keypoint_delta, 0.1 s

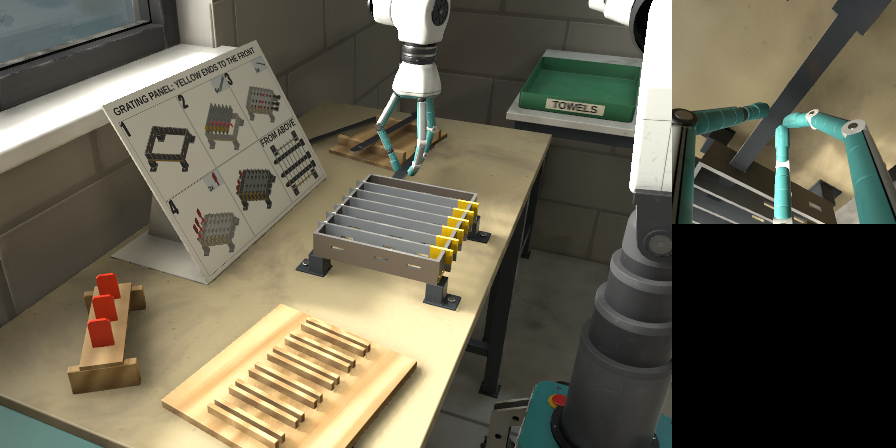R 142 511 1112, -2 100 -6, 94 0 -33, 11, tips 0 -23 199, 1 3 199, -8 3 197. Base. Camera 569, 0 49 87, 100 0 0

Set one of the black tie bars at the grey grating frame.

R498499494503500499495500502t500527490i491479492m510485493 B500500500
